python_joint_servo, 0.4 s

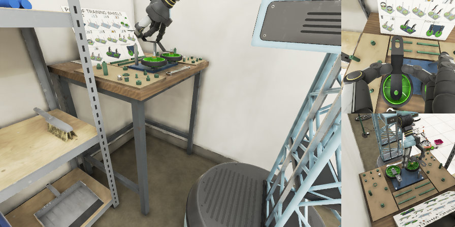R joints 11 27 -2 139 -20 -30 98, 662 -89 954, 69 1 -73, 2 -100 0, 21, tips 0 -26 158, 30 109 170, 0 18 161, -30 102 173. Torso joints 525. Base. Camera 149 586 1012, 40 -78 -49, -88 -48 3
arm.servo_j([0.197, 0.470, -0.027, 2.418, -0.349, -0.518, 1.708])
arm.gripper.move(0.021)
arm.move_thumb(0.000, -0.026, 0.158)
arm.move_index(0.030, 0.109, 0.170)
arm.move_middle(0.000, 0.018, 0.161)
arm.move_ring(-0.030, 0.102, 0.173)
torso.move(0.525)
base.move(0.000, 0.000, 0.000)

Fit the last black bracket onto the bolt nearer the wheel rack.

arm.servo_j([0.149, 0.526, -0.063, 2.417, -0.249, -0.572, 1.669])
arm.gripper.move(0.007)
arm.move_thumb(0.000, -0.022, 0.156)
arm.move_index(0.030, 0.100, 0.174)
arm.move_middle(0.000, 0.011, 0.157)
arm.move_ring(-0.030, 0.096, 0.176)
